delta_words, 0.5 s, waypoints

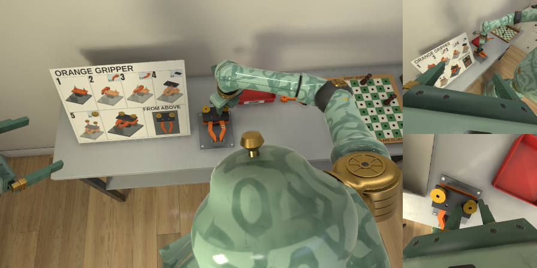R 78 908 473, 0 100 0, 77 0 64, 38. L -329 527 194, 55 57 60, 67 13 -73, 110. Base. Camera 993, -1 93 38, 100 1 0

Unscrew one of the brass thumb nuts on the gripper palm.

R down 1 cw 65 L right 0 B500500500
